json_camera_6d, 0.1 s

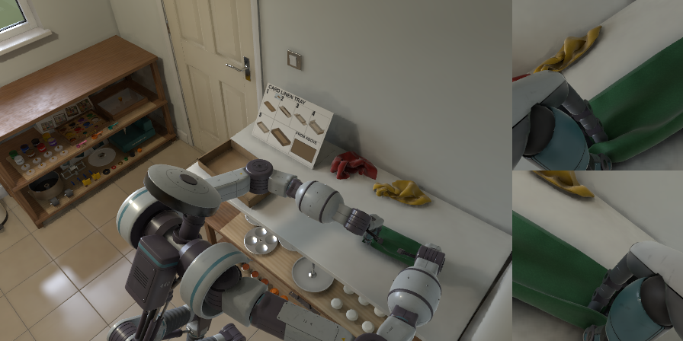R 661 382 1648, 7 70 71, 63 -59 51, 15, tips 22 40 153, 30 75 155, 6 75 154. L 480 286 1759, 7 70 71, -63 59 -51, 12, tips 22 -41 153, 30 -74 155, 6 -75 154. Base. Camera 2293, -6 -71 -71
{"right": {"position": [0.661, 0.382, 1.648], "rotation": [-0.774, -0.413, 0.480, 0.629, -0.588, 0.509], "gripper": 0.015, "thumb": [0.022, 0.040, 0.153], "index": [0.030, 0.075, 0.155], "middle": [0.006, 0.075, 0.154]}, "left": {"position": [0.480, 0.286, 1.759], "rotation": [0.775, 0.411, -0.479, -0.627, 0.588, -0.510], "gripper": 0.012, "thumb": [0.022, -0.041, 0.153], "index": [0.030, -0.074, 0.155], "middle": [0.006, -0.075, 0.154]}, "base": [0.000, 0.000, 0.000]}

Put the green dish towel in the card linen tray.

{"right": {"position": [0.663, 0.385, 1.650], "rotation": [-0.774, -0.413, 0.480, 0.630, -0.582, 0.514], "gripper": 0.006, "thumb": [0.022, 0.044, 0.153], "index": [0.030, 0.069, 0.155], "middle": [0.006, 0.070, 0.154]}, "left": {"position": [0.482, 0.289, 1.763], "rotation": [0.776, 0.412, -0.478, -0.628, 0.583, -0.516], "gripper": 0.000, "thumb": [0.022, -0.046, 0.153], "index": [0.030, -0.067, 0.154], "middle": [0.006, -0.072, 0.154]}, "base": [0.000, 0.000, 0.000]}
